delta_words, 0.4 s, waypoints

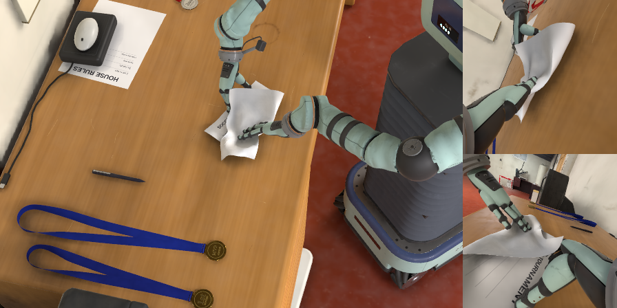R -69 1489 1002, 34 90 -26, -59 -1 -81, 57, tips 13 -8 104, 13 87 105, 5 36 62. L 13 1487 853, -7 97 -25, 91 -4 -41, 24, tips 47 -87 63, 23 -121 81, 4 -127 88. Camera 2253, -5 87 49, 100 6 0

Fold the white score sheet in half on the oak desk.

R right 0 tipaway 0 close 1t500500500i500499500m500500500 L left 2 down 11 away 2 tipaway 0 close 1t500500499i500500500m500497496
